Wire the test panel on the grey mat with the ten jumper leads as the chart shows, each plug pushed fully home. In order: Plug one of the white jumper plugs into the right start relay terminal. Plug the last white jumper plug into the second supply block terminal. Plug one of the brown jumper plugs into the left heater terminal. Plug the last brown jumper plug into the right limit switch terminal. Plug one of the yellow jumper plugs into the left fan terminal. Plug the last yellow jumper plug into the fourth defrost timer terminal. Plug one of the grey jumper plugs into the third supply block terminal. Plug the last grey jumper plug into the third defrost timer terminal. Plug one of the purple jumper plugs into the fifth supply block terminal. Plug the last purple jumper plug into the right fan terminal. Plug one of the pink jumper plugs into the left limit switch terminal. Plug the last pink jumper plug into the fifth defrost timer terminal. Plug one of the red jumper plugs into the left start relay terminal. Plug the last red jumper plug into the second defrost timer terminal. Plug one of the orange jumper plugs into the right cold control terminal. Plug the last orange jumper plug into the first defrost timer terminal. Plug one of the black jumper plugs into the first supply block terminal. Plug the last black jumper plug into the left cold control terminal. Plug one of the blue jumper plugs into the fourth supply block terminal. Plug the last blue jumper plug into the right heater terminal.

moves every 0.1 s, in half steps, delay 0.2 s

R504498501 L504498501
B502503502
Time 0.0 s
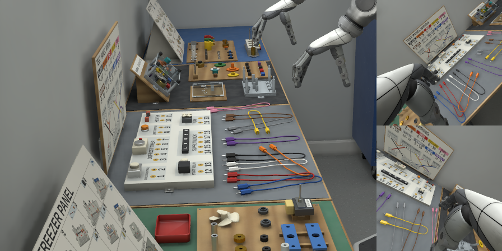C520 R565612763500600500402500520104t509490633i525612635m507613635r489613631e602568845 L581613645500600500598500480104t509510633i525388635m507387635r489387631e674611612

B506512506
B511523511
B516534517
L497504492 B520543522
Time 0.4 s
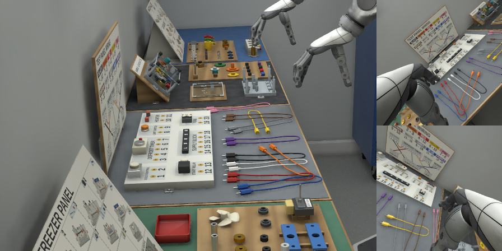C520 R563612760500600499402500519104t509490633i525612635m507613635r489613631e600568842 L581612642500600500598500481104t509510633i525388635m507387635r489387631e674611610

B523549525
R503498499 B525553527
B526555528
B525555528
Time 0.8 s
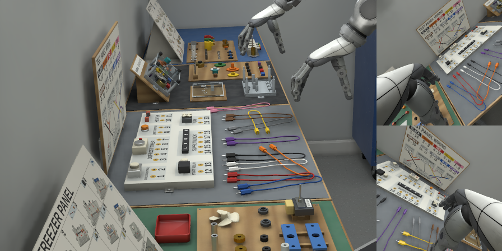C520 R550612731500600500401500512104t509490633i525612635m507613635r489613631e583568819 L576613615500600500599500488104t509510633i525388635m507387635r489387631e671611593

B524551526
B521545523
B517536519
B512526513
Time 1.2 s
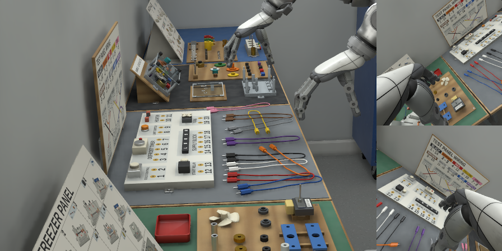C520 R538612698500600500400500504104t509490633i525612635m507613635r489613631e564568788 L573614584500600500600500496104t509510633i525388635m507387635r489387631e670611570

B507515508
hold
hold
hold
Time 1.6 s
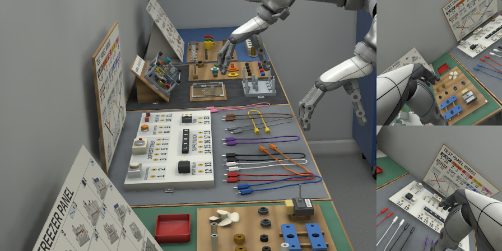C520 R534612684500600500400500501104t509490633i525612635m507613635r489613631e555568772 L573613571500600500600500499104t509510633i525388635m507387635r489387631e671611558

hold
hold
hold
hold
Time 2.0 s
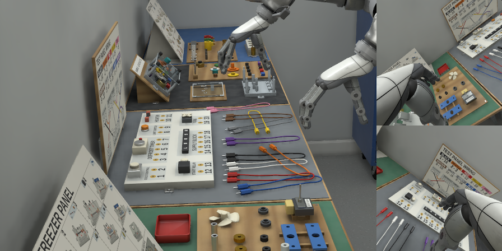C520 R534612685500600500400500501104t509490633i525612635m507613635r489613631e555568772 L573613572500600500600500499104t509510633i525388635m507387635r489387631e671611558

hold
hold
hold
R502494501 L502494501
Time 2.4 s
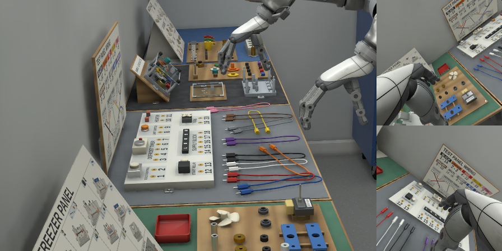C520 R534612684500600500400500501104t509490633i525612635m507613635r489613631e555568772 L573613572500600500600500499104t509510633i525388635m507387635r489387631e671611558

R502482501e499486497 L502482501e498484499
R503466503e499468497 L503466503e498466499
R503452503e501456498 L503452503e498456499
R503446503e500454496 L503446503e494452498
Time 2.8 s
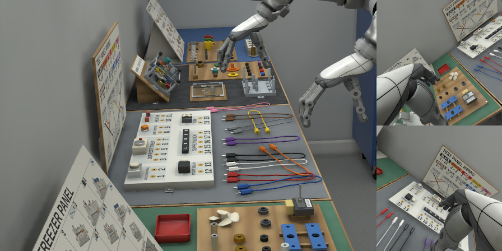C520 R534610684500600500400500501104t509490633i525612635m507613635r489613631e555566772 L573611572500600500600500499104t509510633i525388635m507387635r489387631e671609558

R503450503e500456496 L503448503e496452499
R502458501e499460497 L502456501e500456500
R502470501e499466497 L502468501e502464501
R503486503
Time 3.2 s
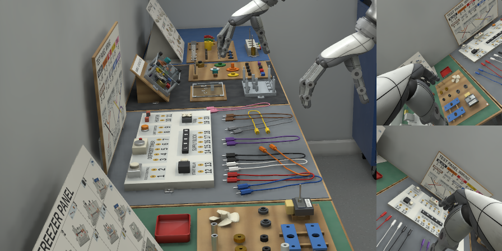C520 R534599684500600500400500501104t509490633i525612635m507613635r489613631e555556772 L573600572500600500600500499104t509510633i525388635m507387635r489387631e670599557

L503496503
hold
hold
hold
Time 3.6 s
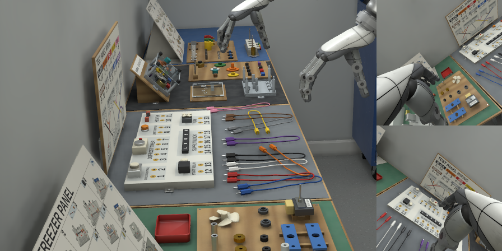C520 R534597684500600500400500501104t509490633i525612635m507613635r489613631e555552772 L573597572500600500600500499104t509510633i525388635m507387635r489387631e671595558

hold
Li499500500m500507500r500502500
Li496500500m499528494r499521500
Li493500500m499553474r499555485
Li493500500m500553452r500562458
Lm501531459r501541445
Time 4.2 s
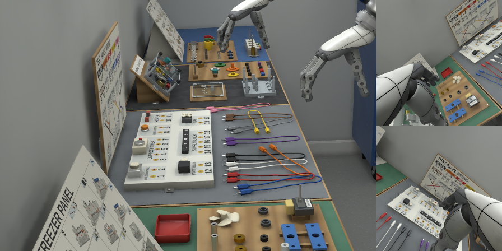C520 R534596684500600500400500501104t509490633i525612635m507613635r489613631e555552772 L573597572500600500600500499100t509510633i523387635m506400634r488394632e671595558

Lm501510475r502513460
Lm501501491
Lm500500495r500500494
Lr500500498
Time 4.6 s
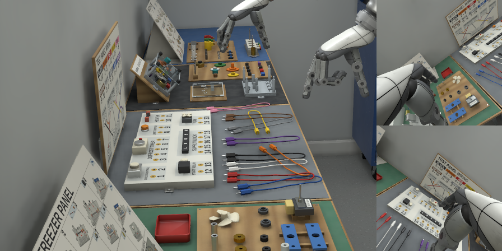C520 R534596684500600500400500501104t509490633i525612635m507613635r489613631e555552772 L573597572500600500600500499074t509510633i517388634m506452585r489457577e671595558

hold
hold
R504498501498500499500
R509502499495500496500
R515506495491502490500e499502502
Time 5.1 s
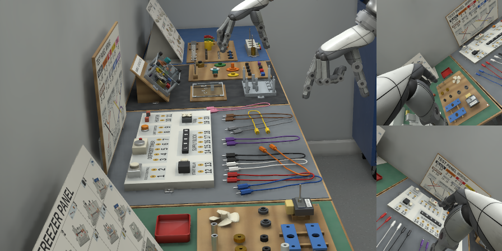C520 R534596684500600500400500501104t509490633i525612635m507613635r489613631e555552772 L573597572500600500600500499074t509510633i516388634m506452580r489457572e671595558

R521508491486502486500e500494504
R528508487482504480500e501496509
R535508486478506474500e501500513
R541506482473508470500e502500518
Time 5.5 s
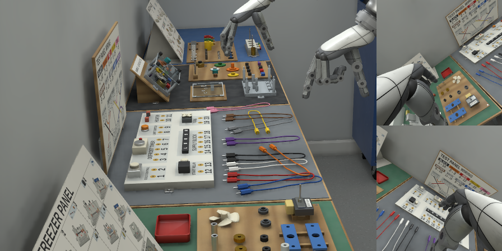C520 R537598683507600494400507502104t509490633i525612635m507613635r489613631e555552773 L573597572500600500600500499074t509510633i516388634m506452580r489457572e671594558

R547502477469512464500e502496516
R551496474465518457500e503496520
R552486471461524451500e503500525
R549472467457532445500e504498527
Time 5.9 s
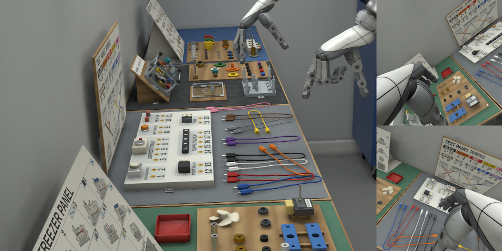C520 R546599677527593474404529504104t509490633i525612635m507613635r489613631e555551777 L573597572500600500600500499074t509510633i516388634m506452580r489457572e671595558

R541458466455538438500e506496530
R528442466453546433500e506500534
R511426466451554426500e507502533
R498420465452558417500e507504533
